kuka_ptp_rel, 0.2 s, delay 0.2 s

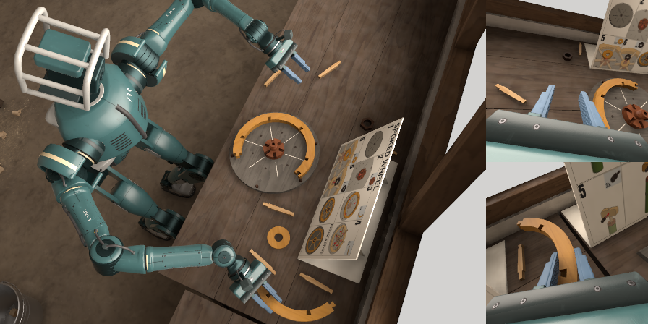R joints 97 34 -112 67 -134 50 78, 739 -311 868, 78 -27 -57, -33 -94 0, 29. L joints 124 82 -122 107 -105 38 24, 555 404 938, 81 -13 -58, -16 -99 0, 46. Torso joints 255. Base. Camera 856 -411 2081, -28 35 -90, 91 41 -12

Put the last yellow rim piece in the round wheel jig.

R: PTP_REL {A1 3.32, A2 0.69, A3 1.33, A4 7.69, A5 0.45, A6 6.81, A7 2.29}
R: GRIP(0.0)
